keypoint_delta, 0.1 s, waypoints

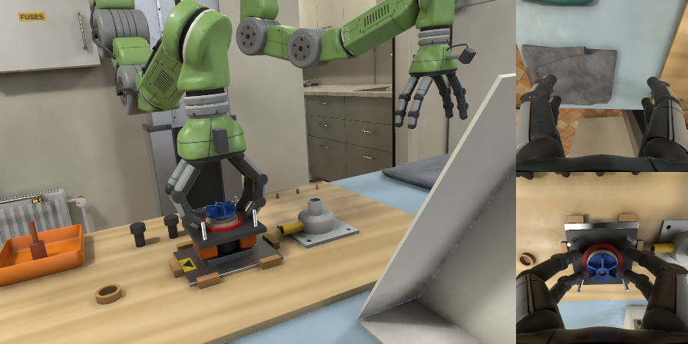R -73 200 536, 0 100 0, 91 0 41, 61, tips 18 -38 140, 18 39 141, -18 41 141, -18 -37 139. L 366 127 835, 0 100 0, -91 0 -41, 126, tips 18 74 147, 18 -74 147, -18 -74 147, -18 74 147. Base. Camera 280, -2 25 97, 100 9 0

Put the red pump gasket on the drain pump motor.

R500488501504499500496500497t500500500i500499499m500501501r500501500 L500500501500499499500499499 B500500500
